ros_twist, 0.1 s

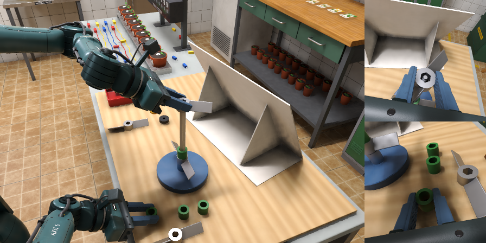R 475 52 31, 81 30 -50, 34 -94 0, 26. L 564 194 264, 78 24 -57, 30 -95 0, 29. Camera 525 -356 656, 5 77 -63, 100 -6 0

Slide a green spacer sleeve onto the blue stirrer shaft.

right_twist: {linear: {x: 0.000, y: 0.000, z: 0.000}, angular: {x: 0.00, y: 0.00, z: 0.00}}
right_gripper: {position: 0.000}
left_twist: {linear: {x: 0.002, y: 0.002, z: -0.024}, angular: {x: 0.00, y: 0.00, z: 0.00}}
left_gripper: {position: 0.000}
